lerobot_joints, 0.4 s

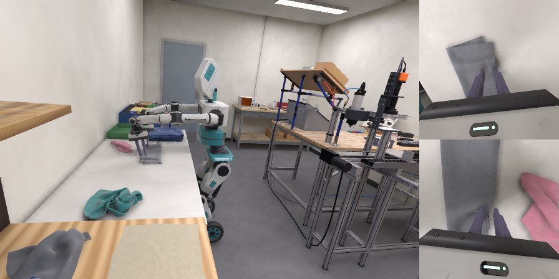R joints 90 0 -100 45 -80 79 -44, 587 -9 859, 0 8 -100, 100 -5 -1, 26. L joints 92 18 -109 41 110 -91 -71, 577 224 858, -22 0 -98, 97 -5 -22, 26. Torso joints 334. Base. Camera 397 1733 1455, -19 -94 -29, -98 17 9
{"right_j1.pos": 89.6, "right_j2.pos": 0.4, "right_j3.pos": -100.1, "right_j4.pos": 45.2, "right_j5.pos": -79.6, "right_j6.pos": 79.4, "right_j7.pos": -43.6, "right_grip.pos": 20, "left_j1.pos": 91.9, "left_j2.pos": 17.6, "left_j3.pos": -109.2, "left_j4.pos": 41.3, "left_j5.pos": 110.0, "left_j6.pos": -91.0, "left_j7.pos": -71.5, "left_grip.pos": 20, "t1.pos": 333.9, "forward.pos": 0.0, "left.pos": 0.0, "turn_left.pos": 0.0}

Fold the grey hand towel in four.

{"right_j1.pos": 96.0, "right_j2.pos": 4.3, "right_j3.pos": -99.4, "right_j4.pos": 53.3, "right_j5.pos": -78.7, "right_j6.pos": 85.3, "right_j7.pos": -38.7, "right_grip.pos": 20, "left_j1.pos": 103.5, "left_j2.pos": 33.0, "left_j3.pos": -111.5, "left_j4.pos": 70.3, "left_j5.pos": 107.2, "left_j6.pos": -83.6, "left_j7.pos": -59.3, "left_grip.pos": 20, "t1.pos": 333.2, "forward.pos": 0.0, "left.pos": 0.0, "turn_left.pos": 0.0}
